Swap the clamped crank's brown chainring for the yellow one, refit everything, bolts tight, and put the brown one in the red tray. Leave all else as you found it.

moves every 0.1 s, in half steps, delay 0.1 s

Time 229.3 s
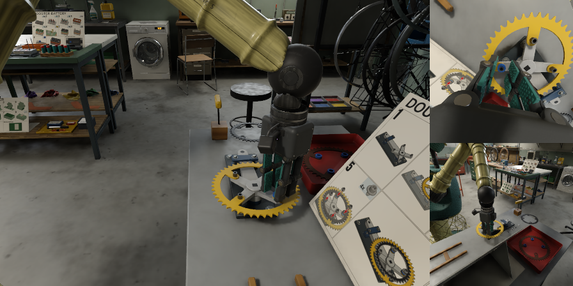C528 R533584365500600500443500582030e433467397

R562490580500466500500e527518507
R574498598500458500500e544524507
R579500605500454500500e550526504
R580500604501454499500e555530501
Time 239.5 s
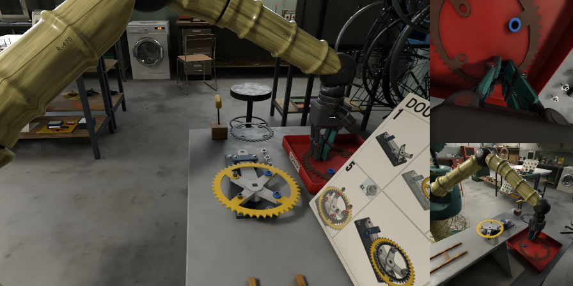C528 R576600422500600500400500494013e468493399

hold
R499500501500500500497
hold
R500498500500500500497
hold
R499494499
R497474500
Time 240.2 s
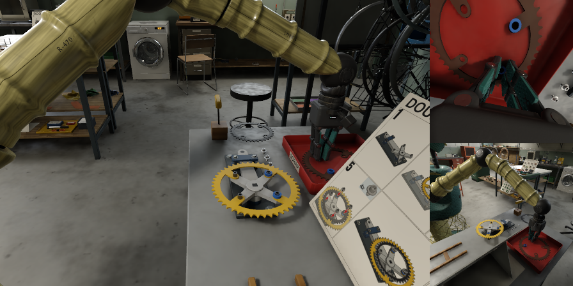C528 R576599422500600500400500494013e468494399

R496448499
R484422493e470462493
R467412482e452448492
R435438461e433434488
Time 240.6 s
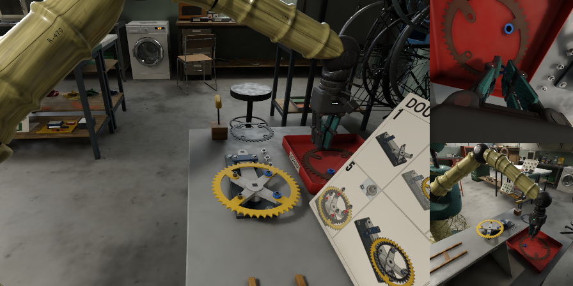C528 R574587420500600500400500494013e465488398

R406474441e421428487
R393494434e415430487
R391498435e415436484
R391500435e418442481
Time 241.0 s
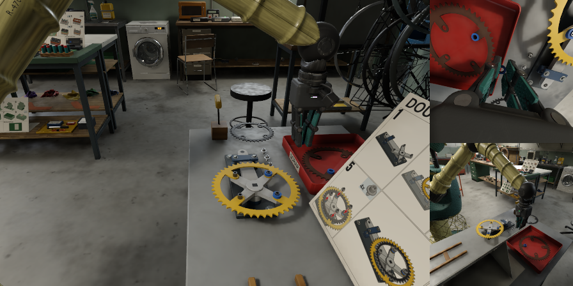C528 R554581408501600501400501494013e448473395

R392500433e421446478
R392502433e422450477
R392502433e422456474
R396502434e425460474
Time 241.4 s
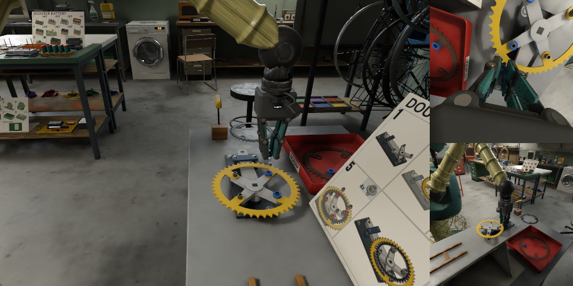C528 R530582394501600501400501494013e431461389

R405502440e433466474
R432512458
R463522478
R486518492
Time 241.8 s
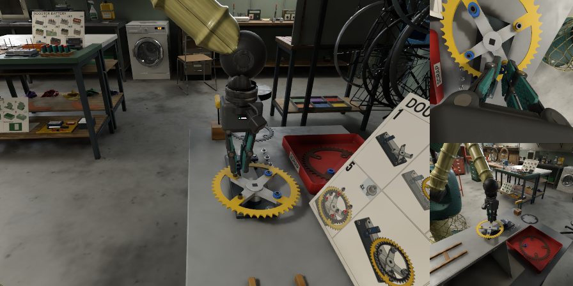C528 R512584382501600501400501494013e417453383

hold
hold
hold
hold
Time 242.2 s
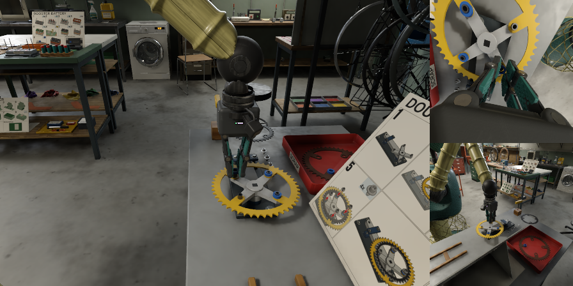C528 R512585382500600500400500494013e417453383

R500502500
hold
hold
R501504501
R500508503
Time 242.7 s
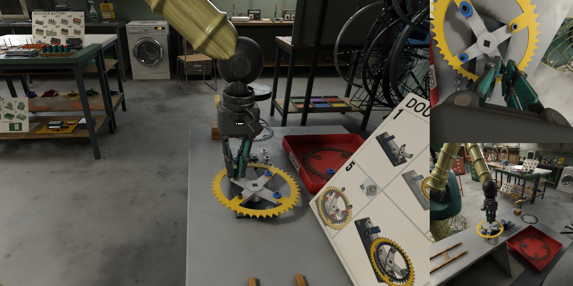C528 R512585382500600500400500494013e418453383

R499508501
R499506499
R499506499
R500508500
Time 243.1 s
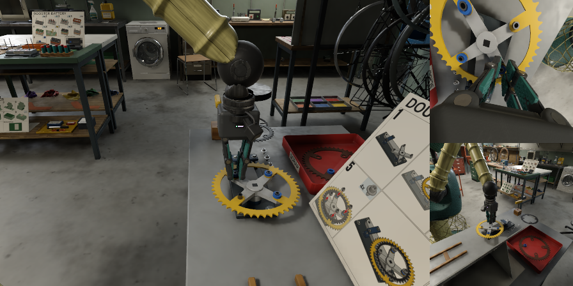C528 R512587382500600500400500494013e419454383

R500508500
R500500500
hold
hold
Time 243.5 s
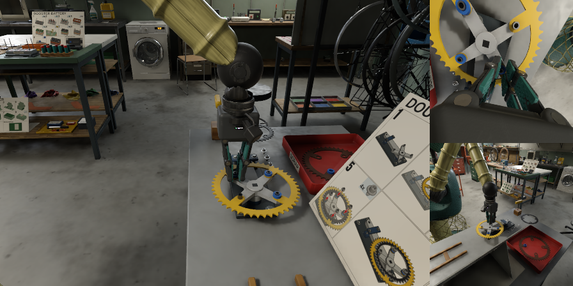C528 R512588382500600500400500494014e419454383

R500500500500500500497
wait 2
R499500501499500499512
R499496501
R499486501
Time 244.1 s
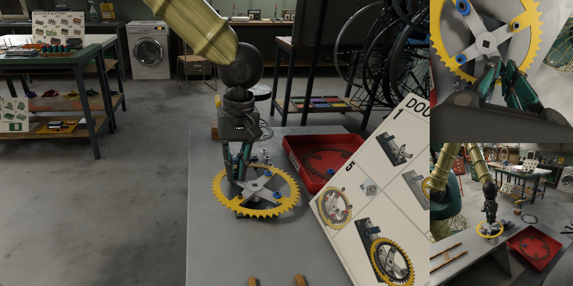C528 R512588382500600500400500494020e418454384

R504474501500502500504
R524470507500512500500
R552474515500524500500
R588488528500538500500e550540543
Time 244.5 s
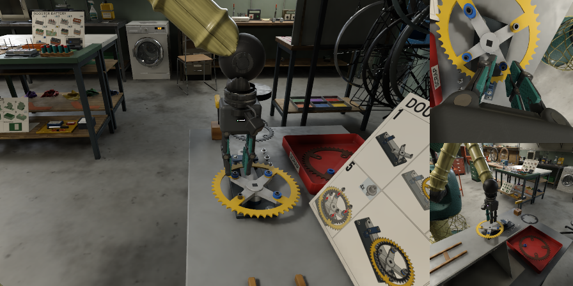C528 R515582383501600500400501500030e419455385

R612500534500550500500e573560557
R621504537500556500500e583568556
R622500539501556499500e582570547
R622498539501556499500e584572540
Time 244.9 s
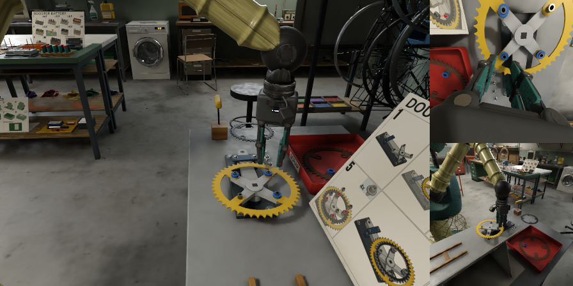C528 R540581391500600499407500537030e436469397

R622500539501556499500e585576533
R623502537501556499500e588578525
R619508536500554497500
R595538526500544497500
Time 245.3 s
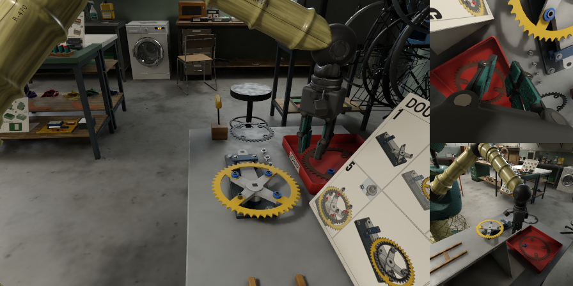C528 R563581398499600500427500568030e451482402

R564568518501528499500
R533570510503514497500e537548511
R509552503
R496526501
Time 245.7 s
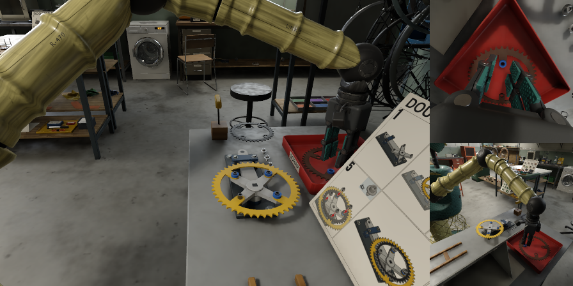C528 R579593402499600500445500583030e465496404

hold
hold
hold
R497512503500500500503
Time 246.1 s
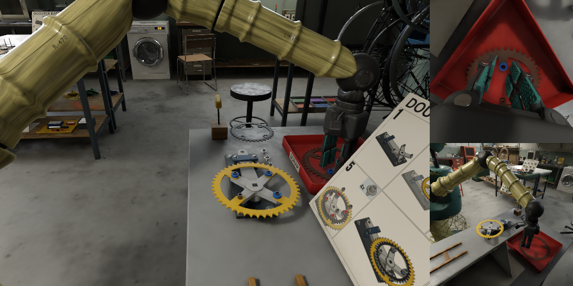C528 R578596402500600500445500583030e465497405

R494522503500500500503
R494518503500500500496
hold
hold
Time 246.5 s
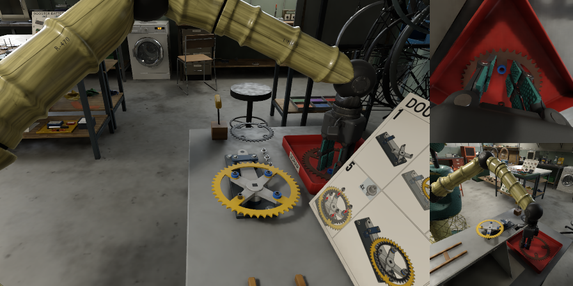C528 R578600403500600500445500583029e465498405

R500496500500500500482
hold
hold
hold
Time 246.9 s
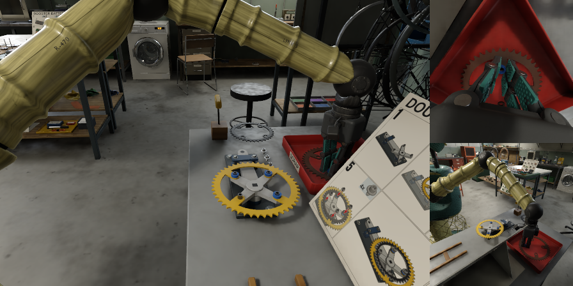C528 R578599403500600500445500583013e465498405

hold
hold
R499476499
R496448499e484480496
R483418492e472464495
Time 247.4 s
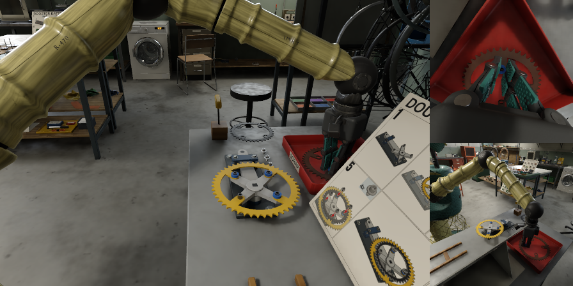C528 R578594402500600500445500583013e464496404

R464410482e457450492
R435436461e438440495
R406476441e425440499
R392496433e419444499
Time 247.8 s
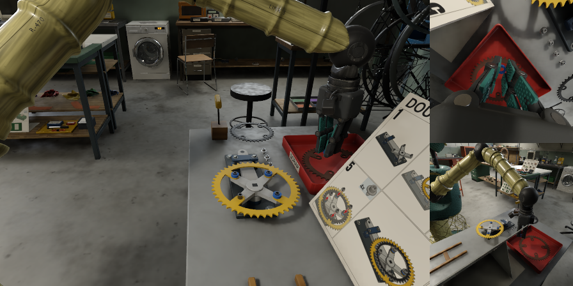C528 R564581394501600501445500583013e451483403

R389500433e421448498
R389502433e424452495
R389502433e425456491
R390500432e426460489
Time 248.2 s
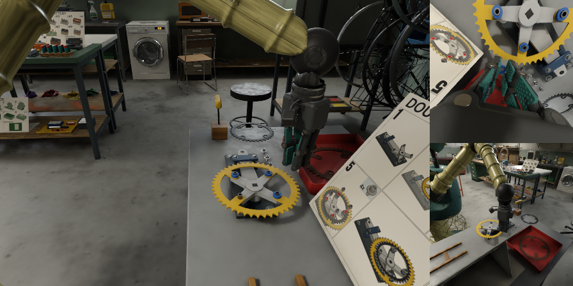C528 R540582380501600501445500583013e433472402

R393500432e429462486
R396500434e433466485
R403502441e439472485
R432512458
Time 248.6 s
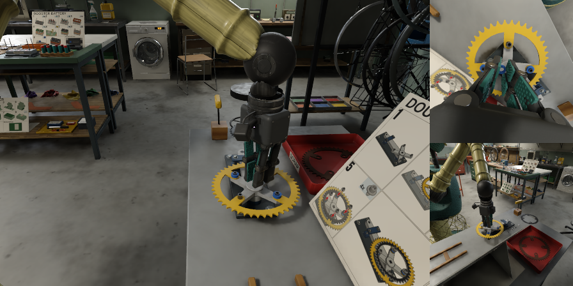C528 R518582366501600501445500583013e418464398

R462522476
R486518492
R494508497
R497500500
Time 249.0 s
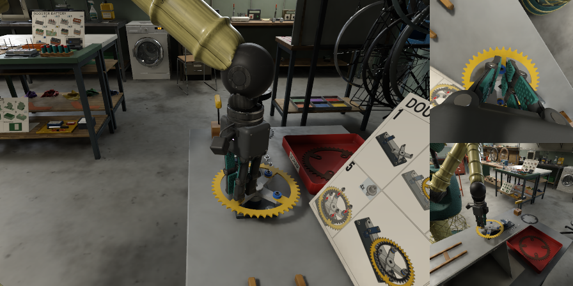C528 R513585363500600500445500583013e417463397

hold
hold
hold
hold
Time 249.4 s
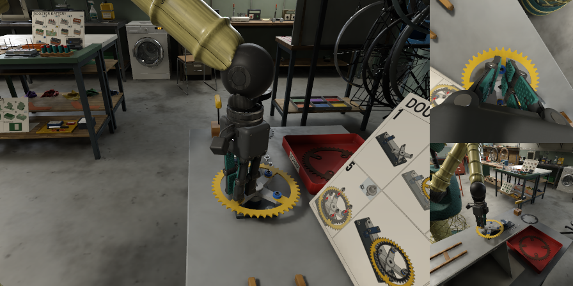C528 R513585363500600500445500583013e417463397

R500500500
hold
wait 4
R500502500
R499506501
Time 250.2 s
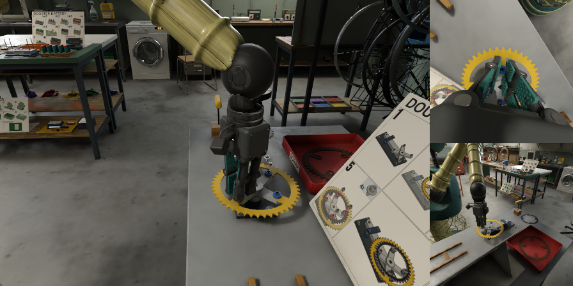C528 R513585363500600500445500583013e417463397

R499510501
R500510500
R500496500
hold
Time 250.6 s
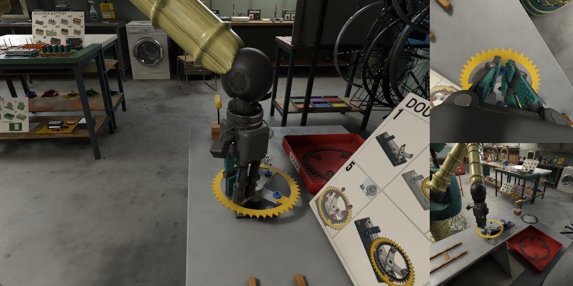C528 R513587363500600500445500583013e418463397

hold
hold
hold
hold
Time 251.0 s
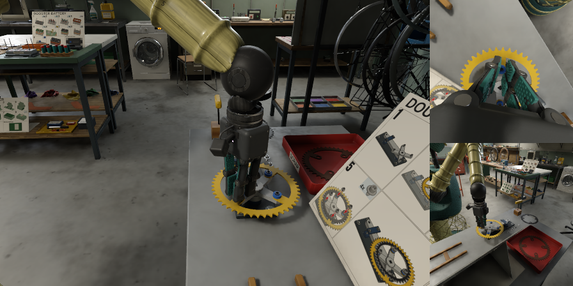C528 R513586363500600500445500583013e418463397

hold
R500498500
hold
R499502499
R499506499
R500508500
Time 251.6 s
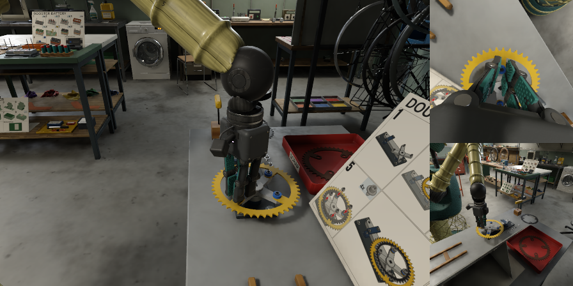C528 R513586363500600500445500583013e418463397

R499508501
R497510500
R500500500
hold
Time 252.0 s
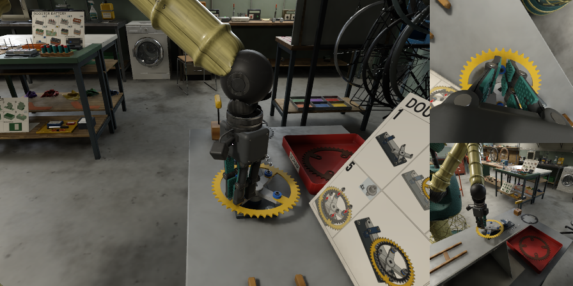C528 R513587363500600500445500583013e419463397

R500498500
hold
hold
hold
R500500500500500500512
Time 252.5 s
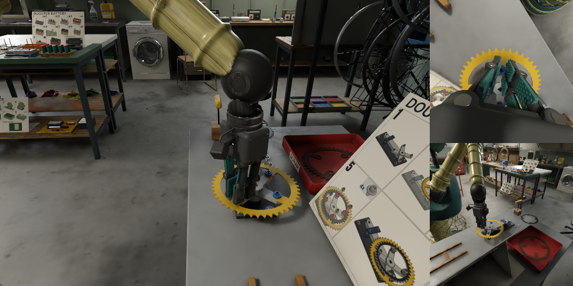C528 R513587363500600500445500583013e419463397

hold
R497500500
hold
hold
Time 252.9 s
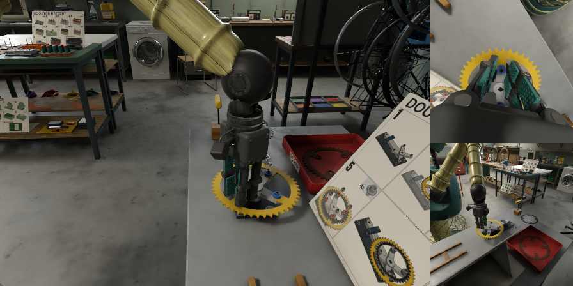C528 R513587363500600500445500583025e418463397

R500488500
R500476500
R497478500e490484482
R497490500e501468456
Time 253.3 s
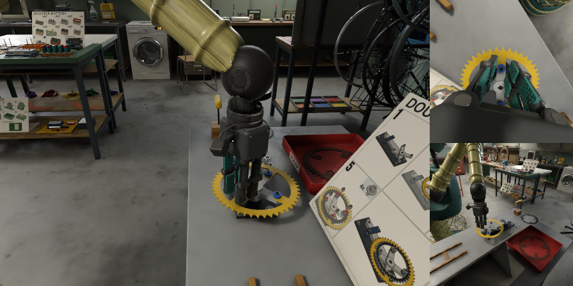C528 R513584363500600500445500583025e417461395

Re511458438
Re516458432
Re516460432
Re516464432
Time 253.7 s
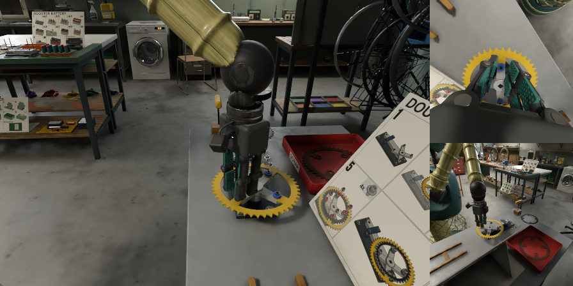C528 R513584363500600500445500583025e419454385

Re516468432
Re518472431
Re518474433
Re519476435
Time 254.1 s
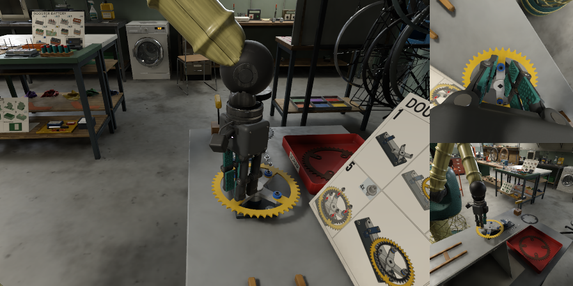C528 R513584363500600500445500583025e422447370

Re521480433
Re521482436
Re521486436
Re522488438
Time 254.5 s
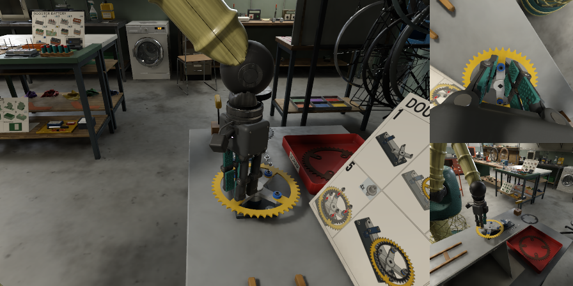C528 R513584363500600500445500583025e427442352

R502494510500502500507e515492453
R505480530500504500500e498498490
R508476561500508500500e489506528
R512484596500512500500
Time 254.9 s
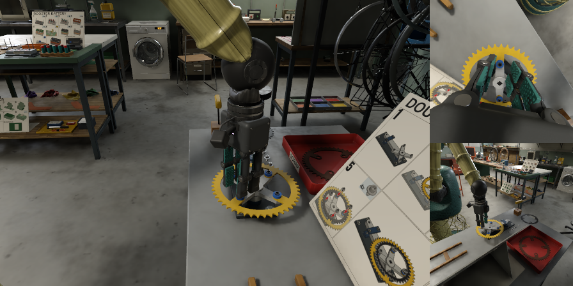C528 R514581367500600500447500585032e428441350

R517496620500514500500
R520502626500514500500
R520502626500514500500
R518498624501516499500
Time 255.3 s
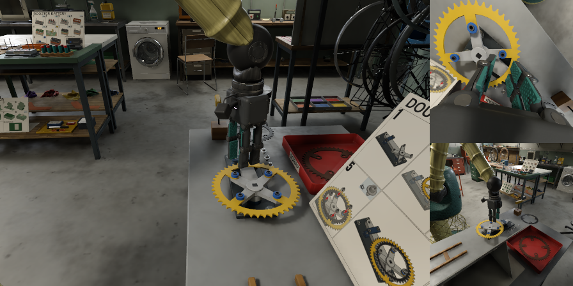C528 R517580389500600499455501589032e428446363

R520500626503516500500e502540581
R521502624503514500500
R521502627501514499500e515544565
R522500626501516499500e519546558
